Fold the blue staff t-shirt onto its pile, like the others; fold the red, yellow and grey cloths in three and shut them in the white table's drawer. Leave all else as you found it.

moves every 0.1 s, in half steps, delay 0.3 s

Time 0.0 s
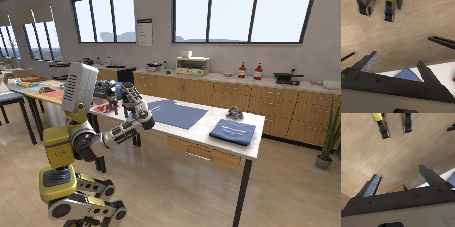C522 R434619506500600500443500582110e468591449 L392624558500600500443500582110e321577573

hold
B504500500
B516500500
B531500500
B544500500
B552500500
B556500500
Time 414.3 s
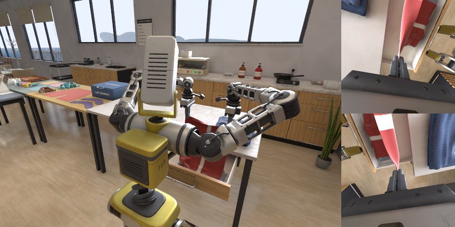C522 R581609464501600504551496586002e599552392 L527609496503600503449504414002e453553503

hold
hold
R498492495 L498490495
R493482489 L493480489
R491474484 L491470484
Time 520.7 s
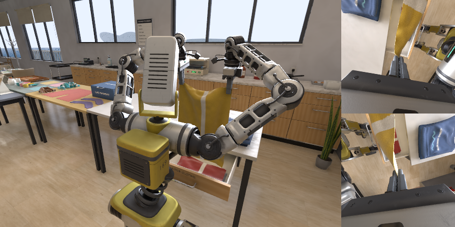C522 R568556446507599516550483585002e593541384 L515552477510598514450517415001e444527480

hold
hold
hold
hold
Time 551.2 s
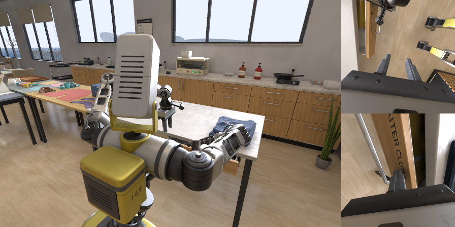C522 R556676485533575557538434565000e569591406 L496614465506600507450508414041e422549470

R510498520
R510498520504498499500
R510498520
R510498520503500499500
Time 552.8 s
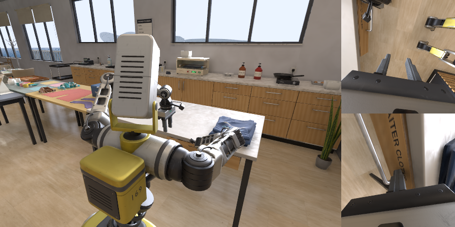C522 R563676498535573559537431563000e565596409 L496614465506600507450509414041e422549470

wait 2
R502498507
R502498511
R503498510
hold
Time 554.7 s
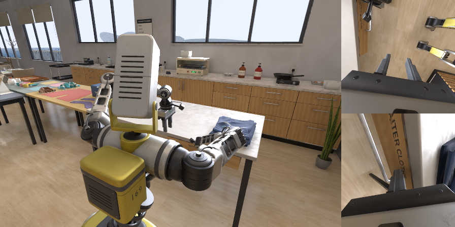C522 R562674496535572560537431562000e566595408 L496614465506600506450508414041e422549470

R489478471495500502511
R490478469490500505512 L500500500500500500509
R493474466487500506500e514460484
R494472462487500508522e515460482 L500500500500500500508
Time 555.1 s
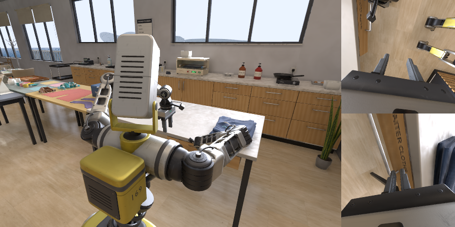C522 R560670490535572559537431562014e570592405 L496614465506600506450508414048e422549470

R497466461486500510500e516460478
R499462460484500509514 L500500500500500500508
R503456456485500507500
R504452453485500507514 L500500500500500500509
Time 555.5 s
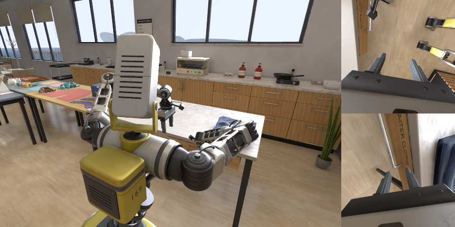C522 R558664482530580552540439569038e573584401 L496614465506600506450508414066e422549470

R507448451484500509500 L500500500
R509444450486500510513 L500500500500500500509
R510440448487500508500
R510436446485500507514 L500500500500500500508
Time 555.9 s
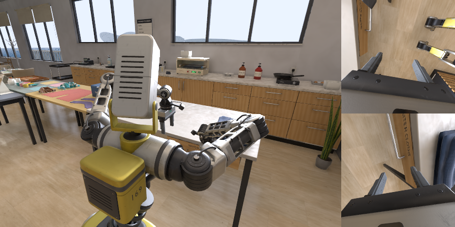C522 R559654472525587543544450575066e578575394 L496614465506600506450508414083e422549470

R513432445485500507500
R515432444485500507511 L500500500500500500507
R515434446487502508500e510470448
R515438452487502506506 L500500500500500500503
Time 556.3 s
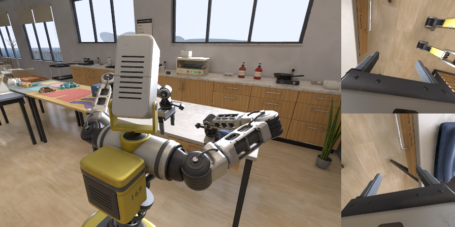C522 R561640460519592533546461580093e582567383 L496614465506600506450508414100e422549470

R511450462490500505500
R509464474492500504500
R505482487
R501494496
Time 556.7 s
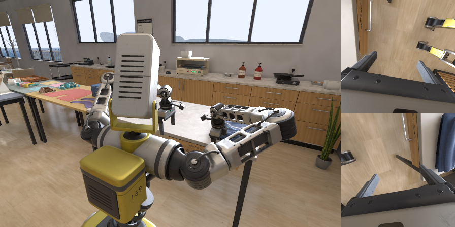C522 R564626449514596525549472583110e585561371 L496614465506600506450508414110e422549470

hold
hold
hold
hold
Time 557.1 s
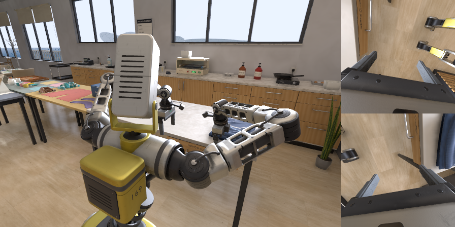C522 R564622446513597522549474583110e585560368 L496614465506600506450508414110e422549470

hold
hold
hold
hold
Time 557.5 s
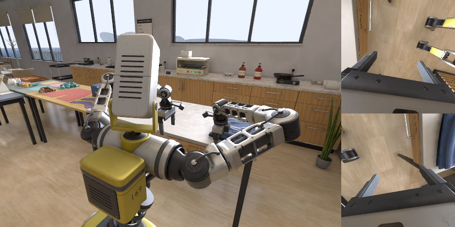C522 R564622446513597522549474583110e585560368 L496614465506600506450508414110e422549470

hold
hold
hold
hold
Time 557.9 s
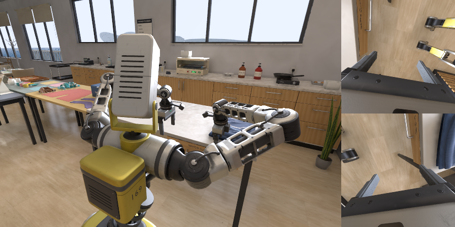C522 R564622446513597522549474583110e585560368 L496614465506600506450508414110e422549470

done
